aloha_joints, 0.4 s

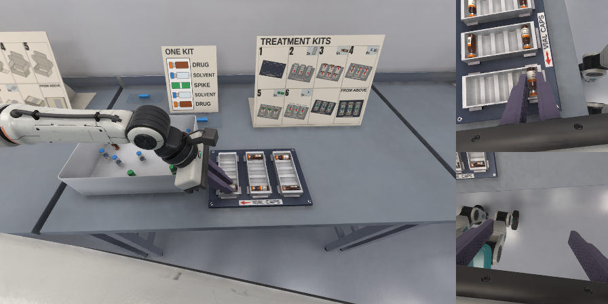R joints 147 72 -105 119 -54 115 -127, 290 -329 322, 0 0 -100, 0 -100 0, 128. L joints 77 51 -92 128 77 -54 -2, 365 53 49, 10 -51 -85, -98 -20 0, 15. Torso joints 385. Base. Head 10 52. Camera 144 13 487, 60 11 -79, 17 -98 0
[1.341, 0.898, -1.614, 2.229, 1.337, -0.938, -0.032, 0.11, 2.565, 1.262, -1.830, 2.075, -0.946, 2.015, -2.223, 1.00, 0.385, 0.000, 0.000, 0.000, 0.175, 0.910]

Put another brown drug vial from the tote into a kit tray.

[1.341, 0.898, -1.614, 2.230, 1.336, -0.938, -0.031, 0.23, 2.564, 1.262, -1.830, 2.075, -0.946, 2.015, -2.223, 1.00, 0.385, 0.000, 0.000, -0.001, 0.175, 0.910]
